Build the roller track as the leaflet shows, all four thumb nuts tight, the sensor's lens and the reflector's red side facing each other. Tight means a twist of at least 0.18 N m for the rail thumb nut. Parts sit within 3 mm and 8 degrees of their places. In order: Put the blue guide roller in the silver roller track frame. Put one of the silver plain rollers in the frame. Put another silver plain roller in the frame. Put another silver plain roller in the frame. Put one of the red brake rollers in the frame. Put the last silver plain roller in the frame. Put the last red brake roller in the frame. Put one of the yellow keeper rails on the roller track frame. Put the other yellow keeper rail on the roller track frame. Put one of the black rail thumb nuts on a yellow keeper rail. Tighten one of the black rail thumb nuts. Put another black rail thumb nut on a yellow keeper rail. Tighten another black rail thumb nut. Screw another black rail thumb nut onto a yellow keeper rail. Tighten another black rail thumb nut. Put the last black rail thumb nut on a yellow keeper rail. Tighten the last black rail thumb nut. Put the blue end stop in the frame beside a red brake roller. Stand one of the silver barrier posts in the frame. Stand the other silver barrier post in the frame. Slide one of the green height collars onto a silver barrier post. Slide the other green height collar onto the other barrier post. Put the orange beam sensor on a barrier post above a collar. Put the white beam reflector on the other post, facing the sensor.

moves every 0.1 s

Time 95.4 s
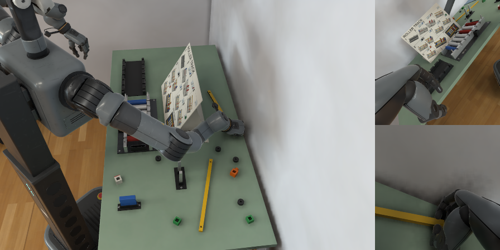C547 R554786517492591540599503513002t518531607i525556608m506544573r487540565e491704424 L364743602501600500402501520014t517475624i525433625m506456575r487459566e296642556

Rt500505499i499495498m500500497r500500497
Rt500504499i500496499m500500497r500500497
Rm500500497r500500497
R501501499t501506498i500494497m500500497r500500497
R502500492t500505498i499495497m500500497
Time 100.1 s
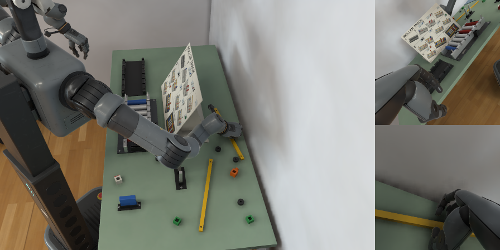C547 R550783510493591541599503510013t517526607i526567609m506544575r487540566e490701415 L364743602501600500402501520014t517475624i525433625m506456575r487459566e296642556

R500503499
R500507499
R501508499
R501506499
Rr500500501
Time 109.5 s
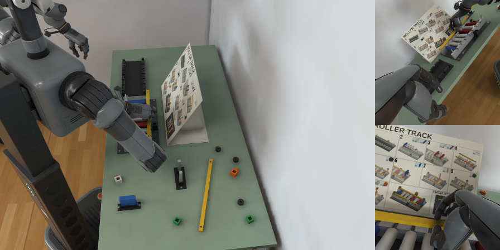C547 R456768522518588545598486488002t517531608i525555610m506545563r486543556e470727429 L364743602501600500402501520014t517475624i525433625m506456575r487459566e296642556

R501501499
hold
R500500500
Ri499491494
R500501500
R500506499502500502500
R500511499503500503500
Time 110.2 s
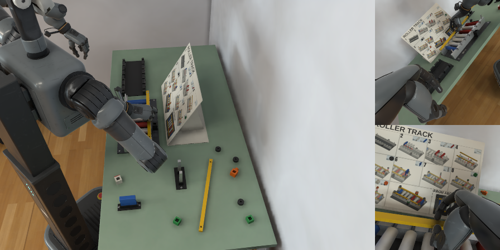C547 R456769522517587546598487488002t517531608i525555610m506545563r486543556e470727428 L364743602501600500402501520014t517475624i525433625m506456575r487459566e296642556

R500512500
R500509500501500501500t502507497i499492494
Rt502506498i499493495
Ri499494496
Ri499493495
Rt502508497i499492494
Rt502507498i500493496
Rt501502499i500498498
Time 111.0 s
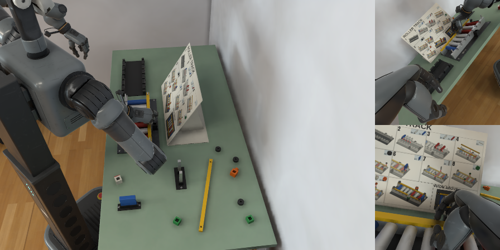C547 R456773522515587547599489488002t517531608i525555610m506545563r486543556e469727427 L364743602501600500402501520014t517475624i525433625m506456575r487459566e296642556

Rt500499500i500501500
Rt500498500i500502500
Rt500497500i500502500
Rt500497500i500503500
Rt500495500i501507500m500500502r500499502
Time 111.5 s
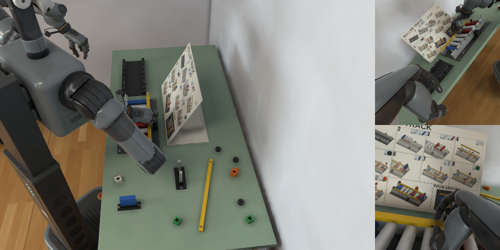C547 R456773522515587547599489488006t517528608i525558609m506545563r486543556e469727427 L364743602501600500402501520014t517475624i525433625m506456575r487459566e296642556

Rt500497500i501508500m500499506r500499505
Rt500501500i501506500m500498507r500498508
Rm500499507
R500499500m500500506r500499505
R500491500r500500503
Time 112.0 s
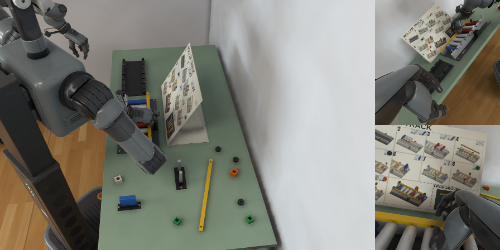C547 R456773522515587547599489488010t517528608i526565609m506543571r487541564e469727427 L364743602501600500402501520014t517475624i525433625m506456575r487459566e296642556

R502481498t500498500i500501500
R510474486498501500500m500500501e510491489
R520473472495503501500r500500501e515484478
R529480461494504502500m500500501e516478467
R534489454493505502500e515473460
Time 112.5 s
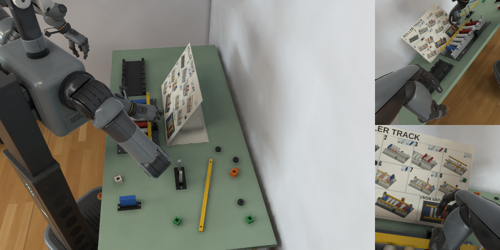C547 R464761512515589542598490486012t517526608i526566609m506543574r487541566e475720417 L364743602501600500402501520014t517475624i525433625m506456575r487459566e296642556

R535494452493505501500e514467458
R535496452492505501500e512462459
R536498452492506502500e510457461
R536499451492506502500e509451464
R536499451493505502500e507445469
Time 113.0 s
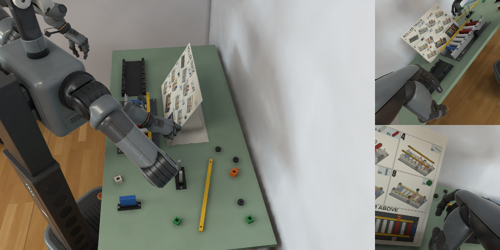C547 R483759485515595528597491478012t517526608i526566609m506543575r487541567e481698395 L364743602501600500402501520014t517475624i525433625m506456575r487459566e296642556

R536499452493505502500e507439475
R536499452492505502500e506435482
R536500452492505502500e504435491
R536503452493506502500e502439499
R536506452493506502500e501446505
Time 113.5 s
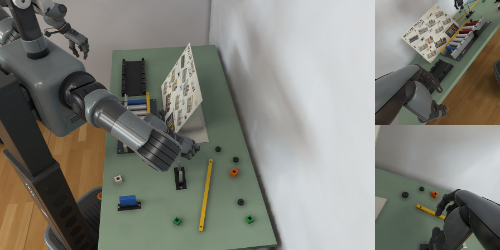C547 R502760458512598514595492470012t517526608i526566609m506543575r487541567e484663387 L364743602501600500402501520014t517475624i525433625m506456575r487459566e296642556

R536509452493505503500
R535513453493505503500
R532519456493505503500
R528525462494504502500
R517530476496502501500
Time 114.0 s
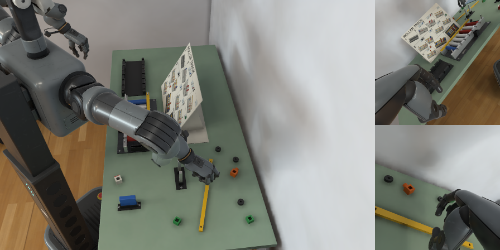C547 R520769434507600501593493463012t517526608i526566609m506543575r487541567e483653389 L364743602501600500402501520014t517475624i525433625m506456575r487459566e296642556

R506532490
R501526498
R500516501
R499507501
hold
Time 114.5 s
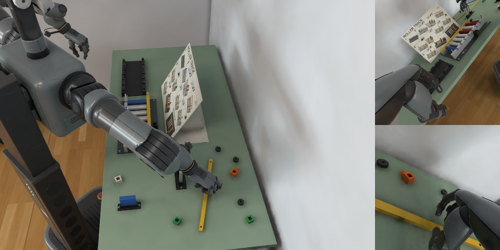C547 R521781432507600499592493462012t517526608i526566609m506543575r487541567e483666386 L364743602501600500402501520014t517475624i525433625m506456575r487459566e296642556

hold
R500506500
R500511499
R500512500
R500509500
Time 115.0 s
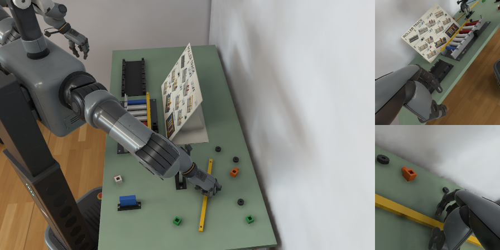C547 R521784431507600499592493462012t517526608i526566609m506543575r487541567e482670385 L364743602501600500402501520014t517475624i525433625m506456575r487459566e296642556

R500505500
hold
R499501500t500503500i500496500
Rt500505500i499494500
hold
